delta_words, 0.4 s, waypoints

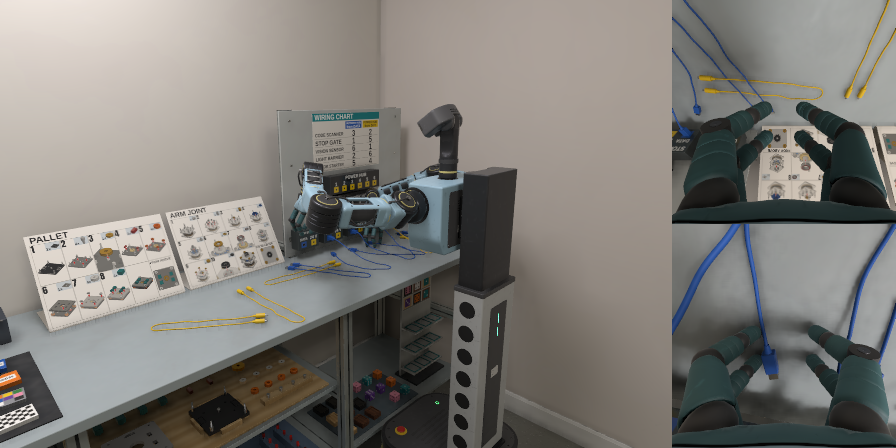R 164 610 1989, 3 100 -2, -45 0 -89, 48, tips 19 -32 131, 19 33 131, -19 34 131, -19 -33 131. L -126 421 1548, -19 96 20, -73 0 -68, 24, tips 19 20 131, 19 -20 131, -19 -20 131, -19 20 131. Base. Camera 626, -1 25 97, 100 2 0

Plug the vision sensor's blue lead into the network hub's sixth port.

R right 0 close 15t500508500i500492500m500492500r500508500 L right 0t500500500i500500500m500499500r500500500 B500500500
